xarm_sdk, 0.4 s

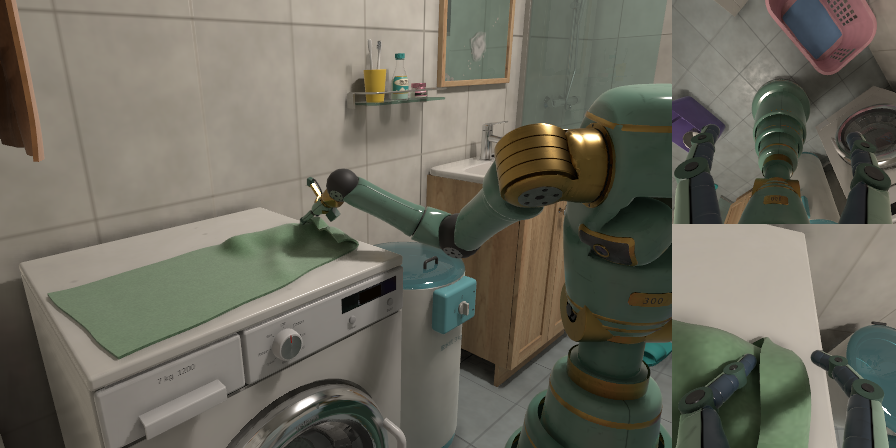R -321 -538 891, -64 -49 -59, -72 66 23, 37, tips 0 -25 96, 0 24 97. L 358 -3 1022, 0 0 -100, 0 -100 0, 83, tips 0 50 96, 0 -49 97. Camera 711 -394 1204, -95 -8 -30, -7 100 -3
right.set_servo_cartesian([-320.9, -538.2, 891.2, 158.7, -50.5, -115.7])
right.set_gripper_position(381)
right.move_thumb(0.0, -24.6, 96.2)
right.move_index(0.0, 23.6, 96.9)
left.set_servo_cartesian([357.5, -3.4, 1021.7, -179.9, 0.1, 0.0])
left.set_gripper_position(850)
left.move_thumb(0.0, 49.7, 96.4)
left.move_index(0.0, -49.3, 96.7)

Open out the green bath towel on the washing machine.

right.set_servo_cartesian([-321.1, -538.5, 885.3, 157.5, -50.1, -115.0])
right.set_gripper_position(418)
right.move_thumb(0.0, -26.6, 96.2)
right.move_index(0.0, 25.1, 97.0)
left.set_servo_cartesian([357.3, -3.4, 1021.7, -179.9, 0.1, 0.0])
